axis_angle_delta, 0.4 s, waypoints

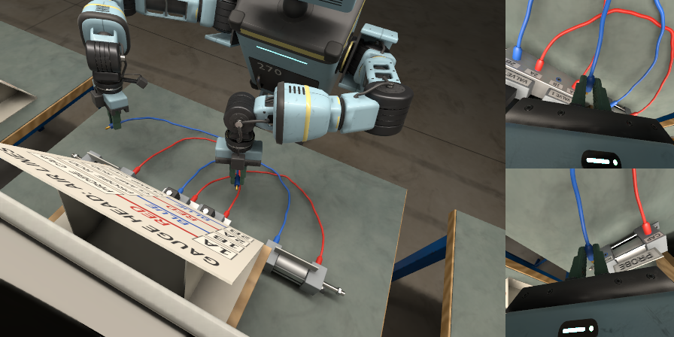R 562 -358 115, 19 -9 -98, 41 91 0, 14. L 564 55 115, 18 8 -98, -39 92 1, 14. Base. Camera 920 220 739, -54 -19 -82, -43 90 8

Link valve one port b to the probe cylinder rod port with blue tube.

right position: 3.3 0.6 -4.0; rotation: 0.01 -0.02 1.00 16.8; gripper: 0.0
left position: 3.2 -4.7 -4.0; rotation: -0.02 -0.03 -1.00 16.5; gripper: 0.0
base: 0.0 0.0 0.0
